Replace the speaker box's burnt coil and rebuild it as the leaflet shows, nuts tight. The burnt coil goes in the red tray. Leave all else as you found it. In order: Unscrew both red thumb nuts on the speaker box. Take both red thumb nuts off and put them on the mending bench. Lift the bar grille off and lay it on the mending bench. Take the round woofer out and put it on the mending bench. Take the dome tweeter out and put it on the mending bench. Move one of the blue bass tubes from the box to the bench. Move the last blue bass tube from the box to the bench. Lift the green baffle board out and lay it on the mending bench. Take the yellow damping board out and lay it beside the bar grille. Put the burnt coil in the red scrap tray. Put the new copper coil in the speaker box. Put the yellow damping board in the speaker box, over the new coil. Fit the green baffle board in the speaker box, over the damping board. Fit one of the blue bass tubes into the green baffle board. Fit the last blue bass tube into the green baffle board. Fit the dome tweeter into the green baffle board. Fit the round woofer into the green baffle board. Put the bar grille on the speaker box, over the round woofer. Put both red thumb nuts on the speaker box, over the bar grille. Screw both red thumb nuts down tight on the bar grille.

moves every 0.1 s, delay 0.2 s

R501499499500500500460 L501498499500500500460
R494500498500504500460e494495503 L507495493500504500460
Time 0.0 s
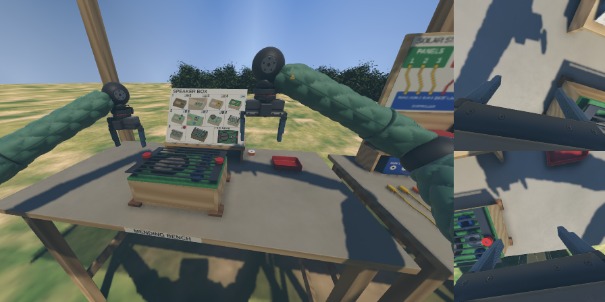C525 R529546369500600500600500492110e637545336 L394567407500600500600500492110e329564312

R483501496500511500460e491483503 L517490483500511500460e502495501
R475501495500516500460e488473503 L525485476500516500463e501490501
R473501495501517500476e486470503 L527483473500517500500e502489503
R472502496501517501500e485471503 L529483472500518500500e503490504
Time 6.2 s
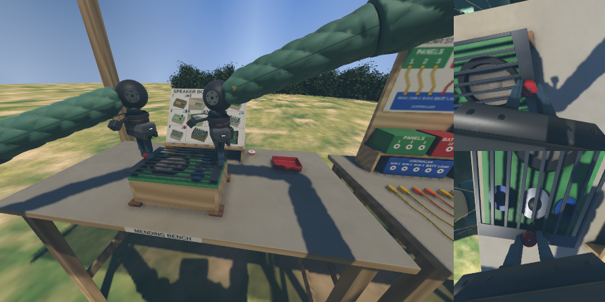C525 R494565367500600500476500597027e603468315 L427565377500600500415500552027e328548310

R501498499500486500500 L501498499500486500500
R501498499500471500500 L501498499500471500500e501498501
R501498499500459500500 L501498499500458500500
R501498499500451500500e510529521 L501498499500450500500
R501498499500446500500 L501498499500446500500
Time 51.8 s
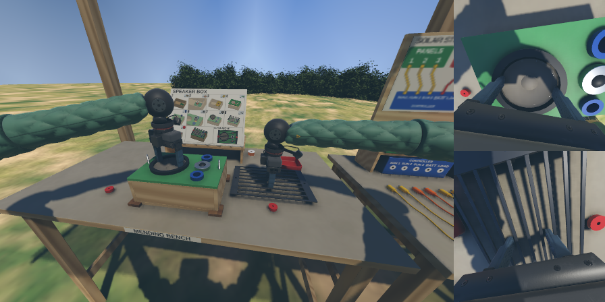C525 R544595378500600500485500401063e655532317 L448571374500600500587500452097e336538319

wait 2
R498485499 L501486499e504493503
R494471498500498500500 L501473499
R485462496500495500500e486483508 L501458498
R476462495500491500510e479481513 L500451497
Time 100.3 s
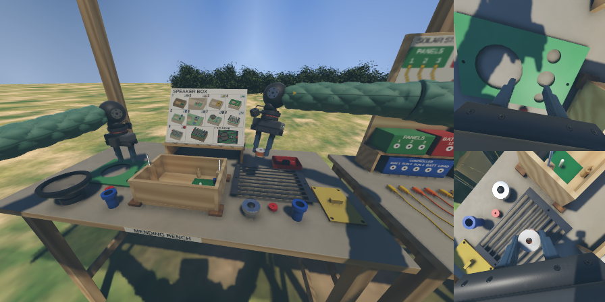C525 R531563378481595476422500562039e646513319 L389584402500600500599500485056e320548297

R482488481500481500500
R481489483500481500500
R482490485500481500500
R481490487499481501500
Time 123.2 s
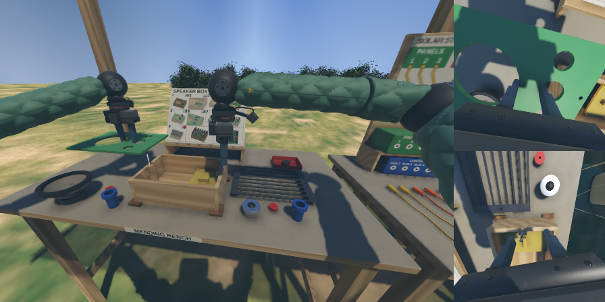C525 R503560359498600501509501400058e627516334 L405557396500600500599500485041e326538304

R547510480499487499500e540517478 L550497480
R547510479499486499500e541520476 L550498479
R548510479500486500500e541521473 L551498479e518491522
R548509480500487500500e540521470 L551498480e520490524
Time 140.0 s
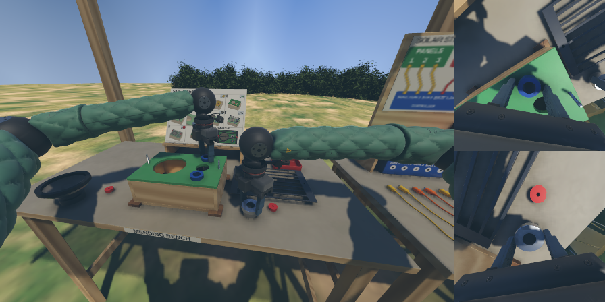C525 R519588341500600500559500420056e644533328 L480567384500600500559500419058e362530341

R478452503e478478510 L453483489500495500500
R465462507e466480518 L451492489500495500500
R457470513e457482523 L449498489500495500500
R455476518e455486523 L448500489500495500500
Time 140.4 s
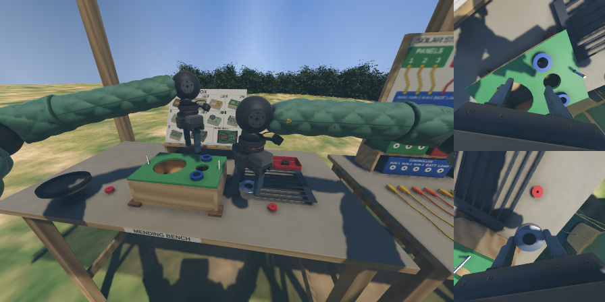C525 R513570343500600501559500420056e635522332 L463558381500600500564500423081e348530330

R457482522e456493522 L450501488500495501500
R458485527500500501500e456495520 L451501487500495501500
R462489532 L451501488500495501500
R468493533 L451502488500495500500
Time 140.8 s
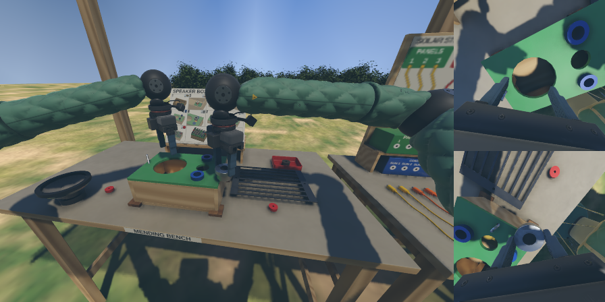C525 R494560351501600500559500420056e616516340 L441559376500600500570500428081e333535314

R475500531 L451502488500494500500
R482506526 L451502488500494501500e476514463
R491511517 L450501488500495501500e479512463
R498512507 L451501488500495500500e481513463
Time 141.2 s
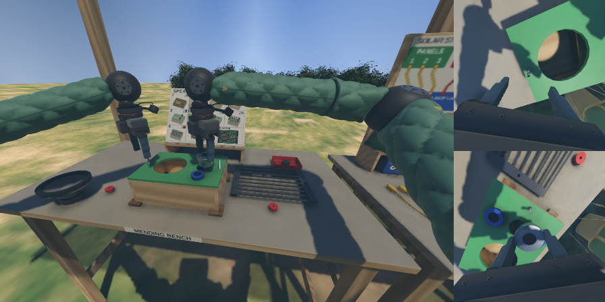C525 R481559365500600499559499420056e604517346 L420560372500600500575500434081e322541297

R501508501 L451501488500495500500e483515464
R501502500 L449501488500495501500e484514463
L450502488500495501500
L451502489500494500500
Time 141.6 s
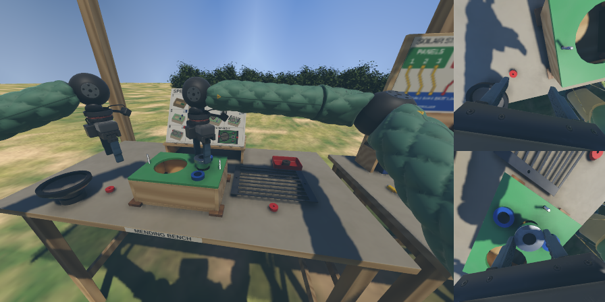C525 R479564369500600500559500419056e603519347 L397562367500600500580500440081e313547279

L451503489500494500500
L451504489500495501500
L457507489500496501500
L465509491500496500500
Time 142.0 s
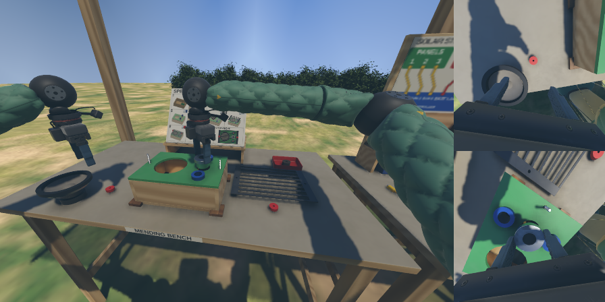C525 R479564369500600500559500420056e603519347 L376564363500600500585500447081e308553264

L474511494500497500500
L484512495500498501500
L493507497
hold
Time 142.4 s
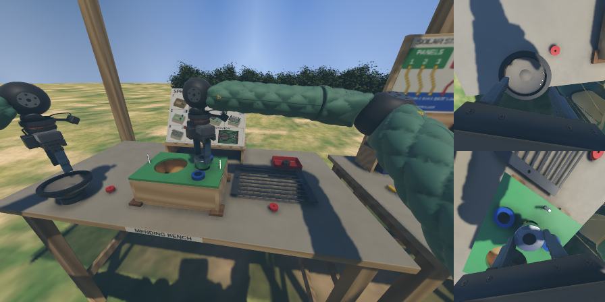C525 R479564369500600500559500420056e604519347 L362569360501600500587500451081e307556255

hold
hold
hold
hold
hold
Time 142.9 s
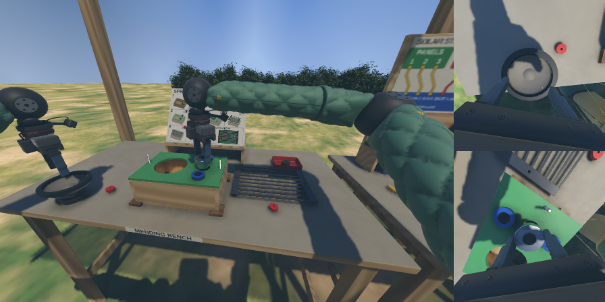C525 R479564369500600500559500420056e604519347 L360570360500600500588500452081e306557254

R501498498
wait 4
R502499500
R502502500
R501504499
hold
hold
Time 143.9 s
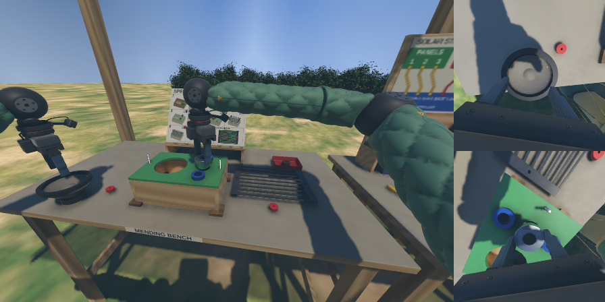C525 R480565370500600500559500420056e604520348 L360570360500600500588500452081e306557254

hold
R501505499 L501510499
R501511499 L501521499
R501512499 L501524499
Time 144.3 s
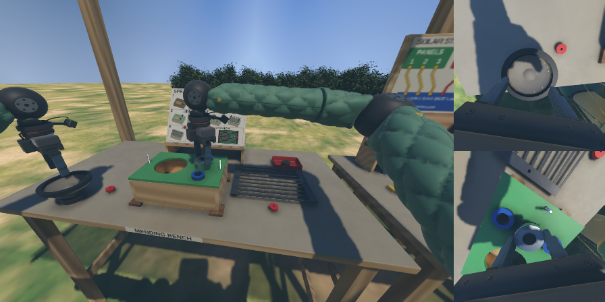C525 R480565369500600500559500420056e604520348 L360570360500600500588500452081e306557254

R501507499 L501520500
L501514499
R501499499500500500517 L501508498500500500529
L501502499
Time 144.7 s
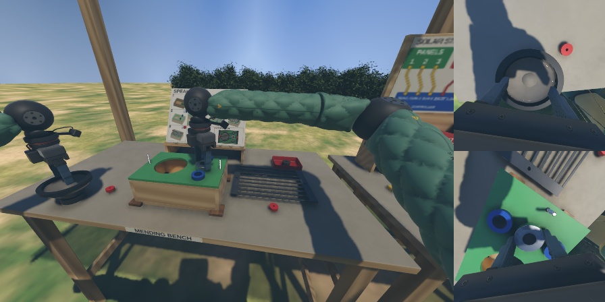C525 R480571369500600500559500420056e604523348 L360581360500600500588500452081e306558251

hold
hold
R501499499
hold
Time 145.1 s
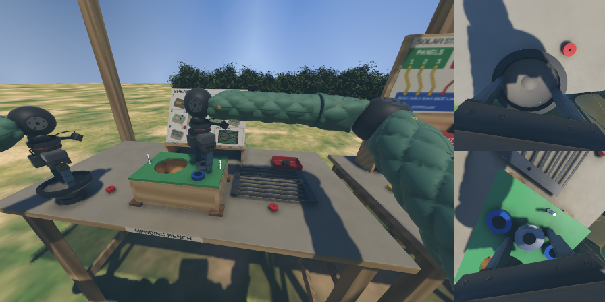C525 R480571370500600500559500420073e604523349 L360582360500600500588500452097e306558251

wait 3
R502484499501501500500 L501483499
R507470500500503500500e500484495 L502467499
R523467501500507500500e513484490 L507452497
R539476502500512500490 L514448494
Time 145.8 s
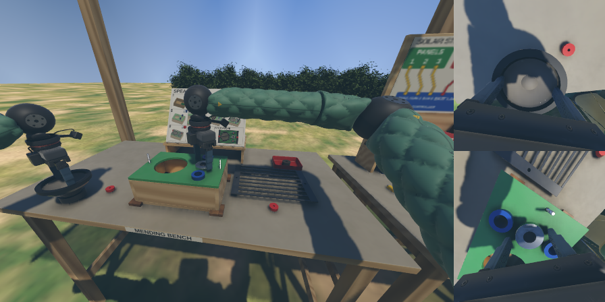C525 R481565370500600500558500418073e605519346 L361577360500600500588500452098e307557252

R549489505500516501500 L527452492
R551500506500517500500 L538460490e506486524
R551508507500517500500 L546469489
R551511506500518500500 L550474489
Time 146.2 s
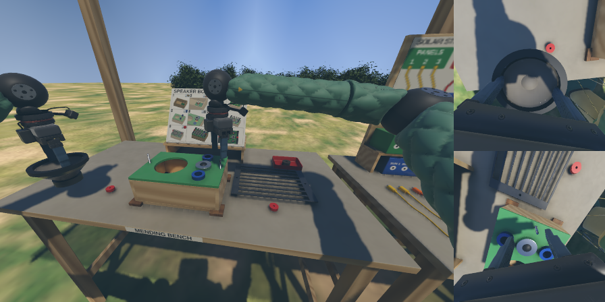C525 R499559372500600500539500408063e621518339 L370559357500600500588500452098e308553260

R551512505500518500500e536510481 L552479492
R550512505500517499500e535509480 L553481496
R550512506500517499500e533511480 L554483499
R548513506500516500500e530513481 L554484503
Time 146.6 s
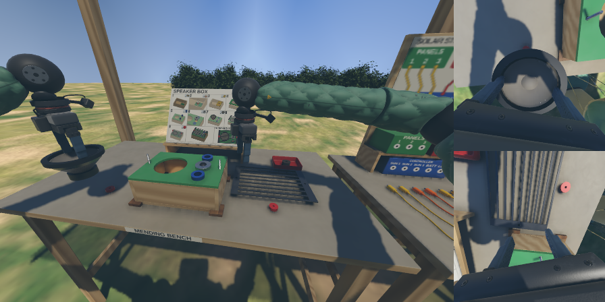C525 R521565375500600500513500401063e639521329 L392551354500600500588500452098e311547273

R545514505500515500500e528513481 L555483507
R538513504500513500500e523511484 L554483510
R529512503500510500500 L553484513
R520510501500506500500 L550485517e529478547
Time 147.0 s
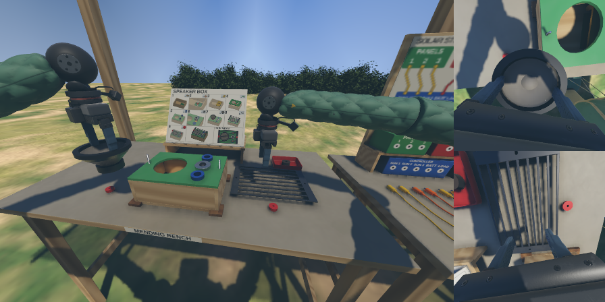C525 R539571377500600500491500400063e652526319 L414545357500600500588500452098e319538291

R511506500500503500500 L549488521e532478546
L548492523
L547501526
L540512525
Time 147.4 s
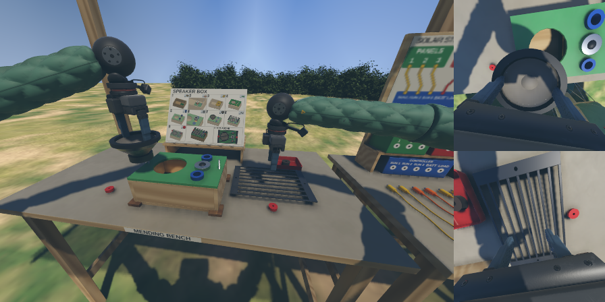C525 R545575378500600500485500401063e655528317 L435542366500600500588500452098e331529309

R500499498 L527527518
L513537508e506512512
L505539502
L501531499
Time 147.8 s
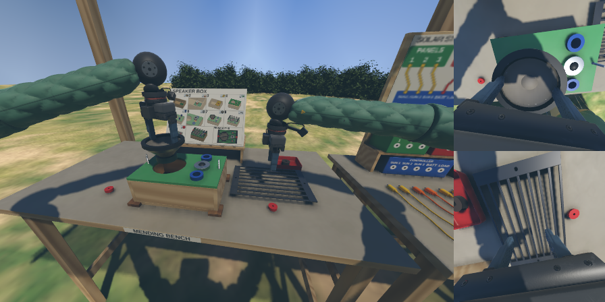C525 R544575377500600500485500401063e654528316 L447554374500600500588500452098e338531319

L500523498
L500516498
L501507499
hold
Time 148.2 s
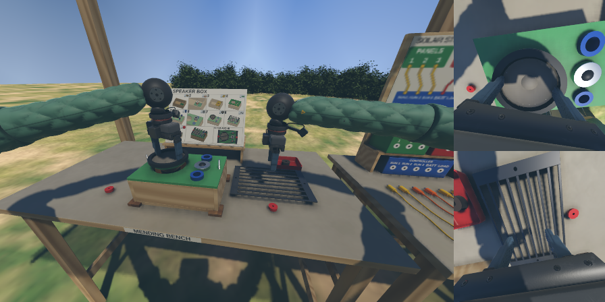C525 R544575377500600500485500401063e655528316 L447566374500600500588500452098e337536319

hold
hold
L501497499
L501498498
L501500498
